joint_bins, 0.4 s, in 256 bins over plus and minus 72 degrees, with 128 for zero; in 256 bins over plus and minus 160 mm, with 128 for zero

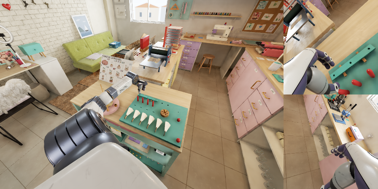R joints 102 40 -82 118 -112 102 -90, 514 -137 423, 0 0 -100, 96 -29 0, 96, tips 15 -12 123, 21 106 124, 4 106 125, -13 107 122, -28 104 102. L joints 13 53 2 74 46 -58 7, 546 611 127, 0 0 -100, -94 -34 0, 42, tips 15 -18 124, 23 -75 126, 7 -75 125, -10 -40 66, -21 -39 59. Torso joints 820. Head 51 42. Camera 103 65 718, 47 58 -67, 77 -63 0

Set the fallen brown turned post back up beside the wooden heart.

128 128 128 128 128 128 128 255 128 128 128 128 128 128 128 128 128 128 128 128 128 128 128 143 117 119 110 115 134 132 114 128 128 128 128 128 128 128 128 128 128 128 128 128 128 128 128 128 128
